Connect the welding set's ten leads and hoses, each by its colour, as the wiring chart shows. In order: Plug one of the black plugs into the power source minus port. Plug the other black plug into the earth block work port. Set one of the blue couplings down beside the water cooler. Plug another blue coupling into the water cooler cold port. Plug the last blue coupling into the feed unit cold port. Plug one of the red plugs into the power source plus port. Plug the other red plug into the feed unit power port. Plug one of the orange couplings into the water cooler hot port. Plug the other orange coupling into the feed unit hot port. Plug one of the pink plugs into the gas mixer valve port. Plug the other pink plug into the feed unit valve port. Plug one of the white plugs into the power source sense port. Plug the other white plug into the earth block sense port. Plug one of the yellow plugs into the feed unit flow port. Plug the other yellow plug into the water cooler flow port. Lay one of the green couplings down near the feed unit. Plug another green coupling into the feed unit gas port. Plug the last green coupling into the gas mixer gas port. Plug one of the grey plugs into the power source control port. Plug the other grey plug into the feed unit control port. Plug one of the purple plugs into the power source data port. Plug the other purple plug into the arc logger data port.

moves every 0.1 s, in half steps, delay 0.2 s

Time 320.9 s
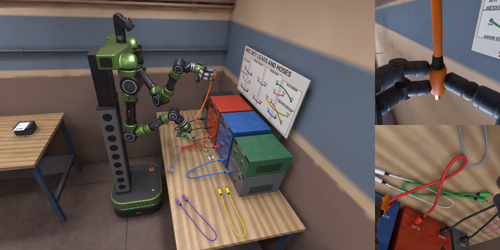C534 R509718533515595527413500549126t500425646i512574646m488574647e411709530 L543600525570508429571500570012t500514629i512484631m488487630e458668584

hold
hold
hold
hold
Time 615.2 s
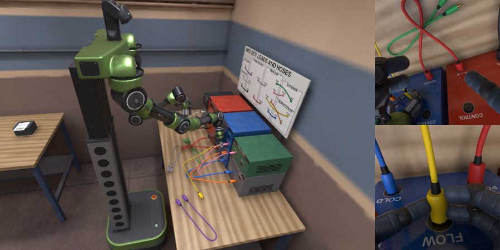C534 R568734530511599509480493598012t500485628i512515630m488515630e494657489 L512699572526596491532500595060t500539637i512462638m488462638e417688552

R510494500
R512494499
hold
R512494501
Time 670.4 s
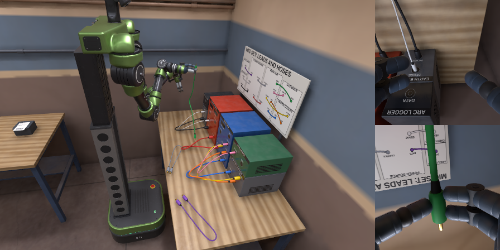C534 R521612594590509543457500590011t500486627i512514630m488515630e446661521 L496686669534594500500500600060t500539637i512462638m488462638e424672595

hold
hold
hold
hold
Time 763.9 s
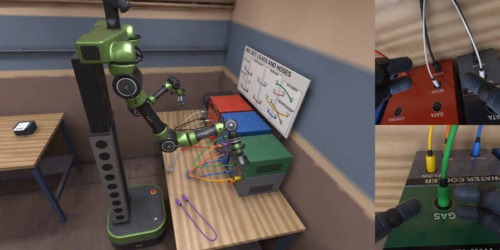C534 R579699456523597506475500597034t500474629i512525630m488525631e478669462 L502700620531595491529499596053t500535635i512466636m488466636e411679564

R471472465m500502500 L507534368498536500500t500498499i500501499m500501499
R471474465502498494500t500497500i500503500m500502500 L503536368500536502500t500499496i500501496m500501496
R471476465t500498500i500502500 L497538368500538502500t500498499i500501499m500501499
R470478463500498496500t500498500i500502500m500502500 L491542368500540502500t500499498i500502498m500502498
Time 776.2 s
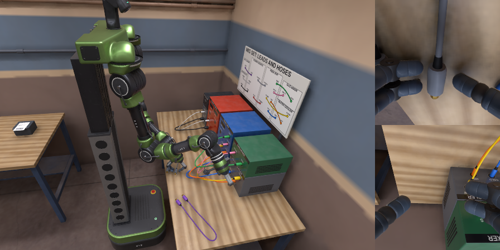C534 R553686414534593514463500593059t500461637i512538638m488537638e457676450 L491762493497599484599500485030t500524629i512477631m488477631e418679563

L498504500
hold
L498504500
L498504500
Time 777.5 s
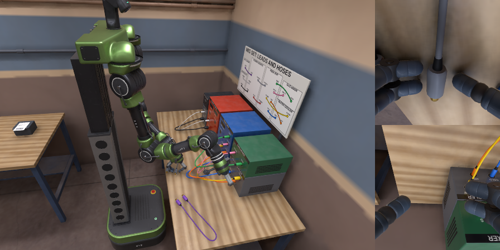C534 R553686414534593514463500593059t500461637i512538638m488537638e457676450 L491763493498599484599500485030t500524630i512477631m488477631e418679563

hold
Lt500496498i500503499m500503498
L498500500t500496499i500503500m500503499
Lt500496499i500503499m500504499
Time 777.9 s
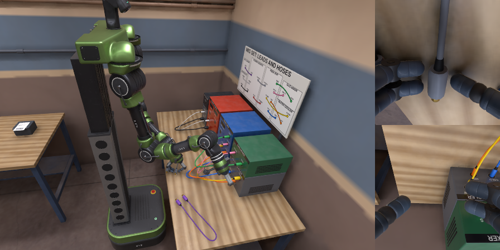C534 R553686414534593514463500593059t500461637i512538638m488537638e457676450 L491763493498599485599500485025t500521628i512479630m488479630e418679563

Li500503499
L498498502t500497500i500503500m500503500
Li500503500m500503500
Lt500497499i500503500
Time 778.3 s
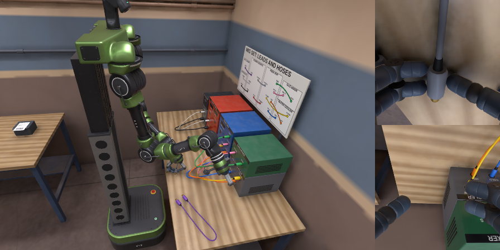C534 R553686414534593514463500593059t500461637i512538638m488537638e457676450 L491763493498599484599500485018t500517627i512482629m488483629e418679563

Lt500497499
Lm500503500
Li500503499
L500494502500498500500t500497499m500503499
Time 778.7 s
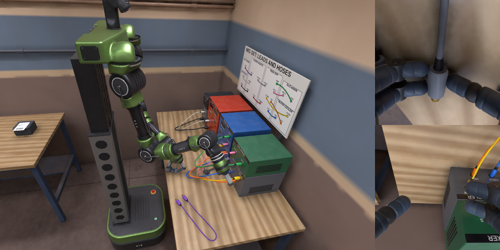C534 R553686414534593514463500593059t500461637i512538638m488537638e457676450 L491763493498599484599500485016t500517628i512483630m488484629e418679563

L502486502498496500500t500496499
L508472504496490500500
L516456507494484500500i500503499
L529444513492478500500
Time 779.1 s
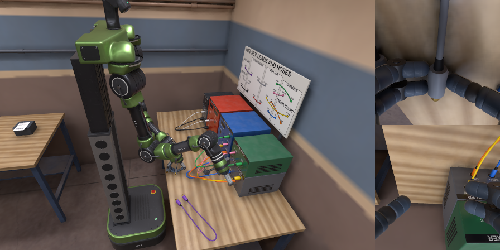C534 R553686414534593514463500593059t500461637i512538638m488537638e457676450 L491762493498599484599500486016t500516628i512483630m488484630e418679563

L539436518492474500500
L549436522490470500500
L553436524490468498500
L557438524490466498500
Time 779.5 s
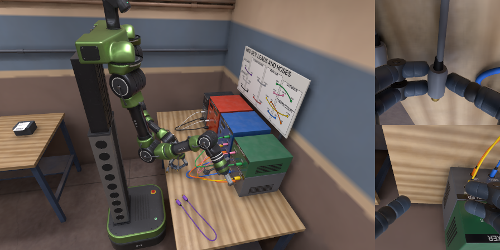C534 R553686414534593514463500593059t500461637i512538638m488537638e457676450 L496754495500598480600500498016t500516628i512483630m488484630e417679564

L557440526492466498500
L557442530492466498500
L557442532494466498500
L556446536494464498500
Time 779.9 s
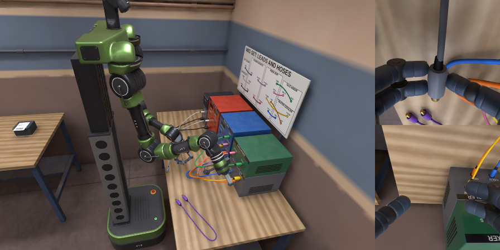C534 R553686414534593514463500593059t500461637i512538638m488537638e457676450 L505744498504597474599500516016t500516628i512483630m488484630e419679563

L556448540496464498500
L554454544498464498500
L554456550498464498500
L554456552500464498500
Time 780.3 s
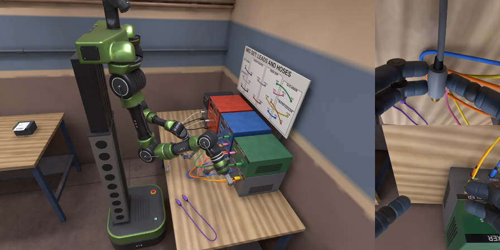C534 R553686414534593514463500593059t500461637i512538638m488537638e457676450 L515736504510596473594500535016t500516628i512483630m488484630e422678562

L552456554500466498500
L552458554500466498500
L552458554500466500500
L550460554500464500500
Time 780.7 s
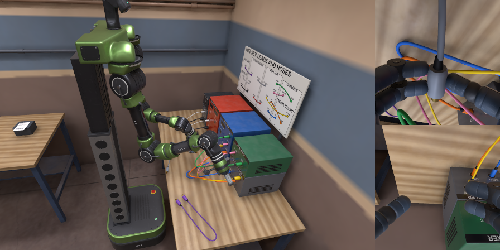C534 R553686414534593514463500593059t500461637i512538638m488537638e457676450 L524729512516595474585500553016t500516628i512483630m488484630e425678560

L546462556500464500500
L540466558502464500500
L537472561502464500500
L531476563502464502500
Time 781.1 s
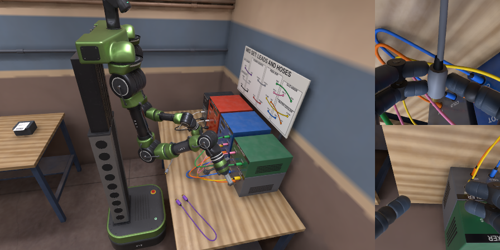C534 R553686414534593514463500593059t500461637i512538638m488537638e457676450 L532723521521595478573500568016t500516628i512483630m488484630e431677559

L527480565502464504500
L525482567504466504500
L523484569504466504500
L521486567504466504500
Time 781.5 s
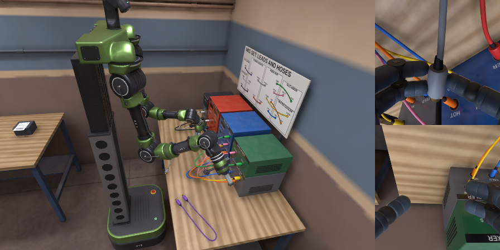C534 R553686414534593514463500593059t500461637i512538638m488537638e457676450 L538719531523596483558500582016t500516628i512483630m488484630e435676558

L521484569502464504500
L521486567502464504500
L521486569502464506500
L521486569502466506500
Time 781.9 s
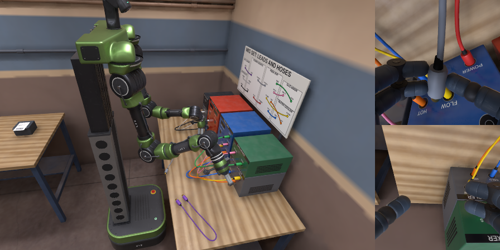C534 R553686414534593514463500593059t500461637i512538638m488537638e457676450 L541717542524596489541500591016t500516628i512483630m488484630e440675558

L519486569502466506500
L517488567502466506500
L513490566502466506500
L513490566502464506500
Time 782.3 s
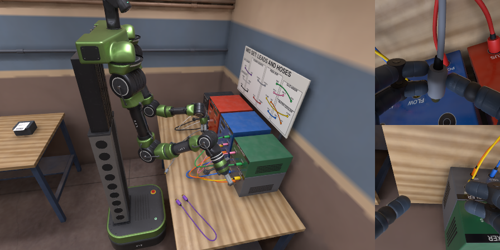C534 R553686414534593514463500593059t500461637i512538638m488537638e457676450 L545715553523597494523500597016t500516628i512483630m488484630e446673559

L511492566502464506500
L511494566500464506500
L511496568500466506500
L517496565500468504500
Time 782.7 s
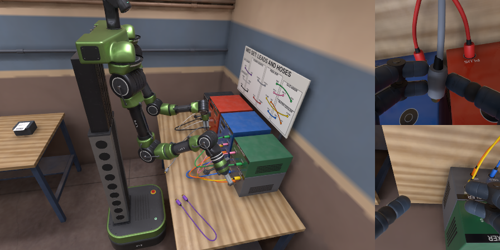C534 R553686414534593514463500593059t500461637i512538638m488537638e457676450 L547714563520598499504500600016t500516628i512483630m488484630e452671560

L523500563500472504500
L524500553500480504500
L520500539500486504500
L513498523
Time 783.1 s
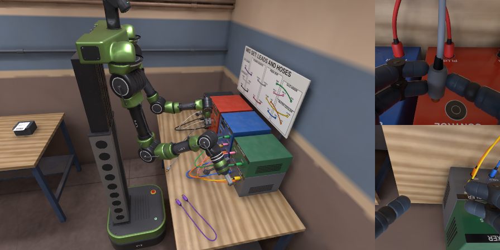C534 R553686414534593514463500593059t500461637i512538638m488537638e457676450 L550714573517598502486500599016t500516628i512483630m488484630e458668563

L506498512
Lt500495498i500504499m500503500
hold
hold
